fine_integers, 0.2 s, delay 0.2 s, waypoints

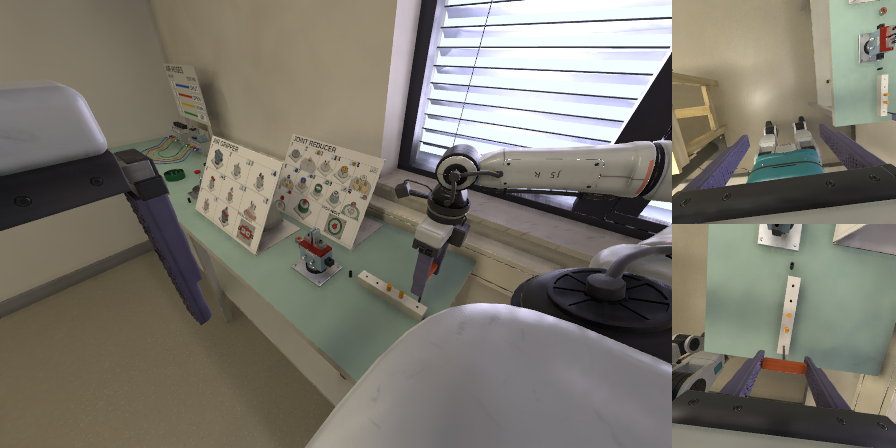R 224 -490 125, 0 -1 -100, -2 -100 1, 71. L 304 -25 363, 0 0 -100, 0 -100 0, 128. Base. Head -50 35. Camera 127 -67 542, 53 -63 -57, -77 -64 0
22354,-48962,12535,31354,-245,22,7104,30404,-2481,36323,31401,17,5,12800,0,0,0,-8718,6114

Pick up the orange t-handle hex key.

22481,-48909,14371,31403,-150,58,6118,30393,-2486,36340,31399,16,8,12800,-41,0,0,-8715,6115
